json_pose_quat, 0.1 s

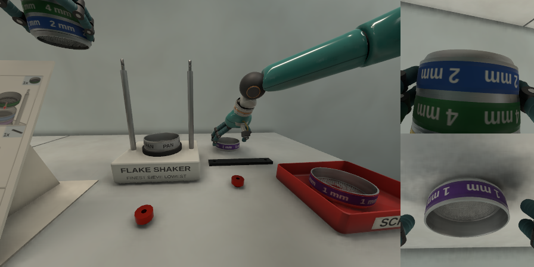R 658 -282 42, 56 -4 -83, 8 100 1, 112, tips 0 -66 145, 12 64 146, -12 64 146. L 613 179 355, 87 -2 -49, 1 100 -2, 92, tips 0 56 146, 12 -54 147, -12 -53 147. Base. Head -16 14. Camera 191 -26 201, 93 -27 -25, -28 -96 0
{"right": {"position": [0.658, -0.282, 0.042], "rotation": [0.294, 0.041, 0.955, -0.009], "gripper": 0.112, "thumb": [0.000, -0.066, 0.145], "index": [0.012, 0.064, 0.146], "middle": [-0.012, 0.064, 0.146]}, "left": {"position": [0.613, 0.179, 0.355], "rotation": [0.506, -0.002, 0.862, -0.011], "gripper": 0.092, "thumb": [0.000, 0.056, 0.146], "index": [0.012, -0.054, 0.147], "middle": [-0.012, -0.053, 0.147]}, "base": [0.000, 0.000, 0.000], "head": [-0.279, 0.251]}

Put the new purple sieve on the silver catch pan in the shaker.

{"right": {"position": [0.670, -0.283, 0.031], "rotation": [0.295, 0.041, 0.954, -0.009], "gripper": 0.113, "index": [0.012, 0.065, 0.146]}, "left": {"position": [0.612, 0.179, 0.357], "rotation": [0.507, -0.002, 0.862, -0.011], "gripper": 0.078, "thumb": [0.000, 0.028, 0.144], "index": [0.012, -0.030, 0.146], "middle": [-0.012, -0.031, 0.146]}, "head": [-0.277, 0.251]}
